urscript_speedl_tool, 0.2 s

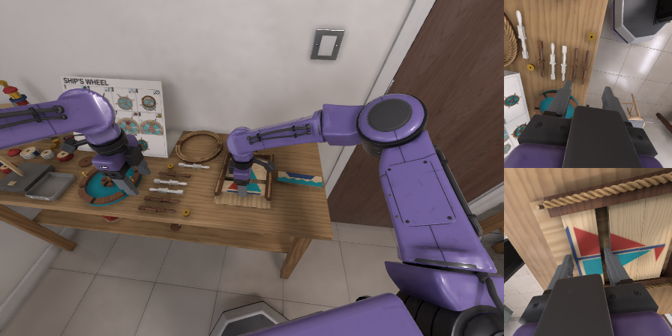R -28 562 410, 0 100 0, 12 0 99, 60. L -308 410 317, 0 100 0, -11 0 -99, 59. Base. Camera 593, 0 75 66, 100 0 0

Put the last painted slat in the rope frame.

speedl(in_tool([-0.036, 0.007, -0.084, 0.00, 0.00, 0.00]), a=5) # right
rq_move(92) # right
speedl(in_tool([0.000, 0.000, 0.000, 0.00, 0.00, 0.00]), a=5) # left
rq_move(95) # left
set_base([0.000, 0.000, 0.00])
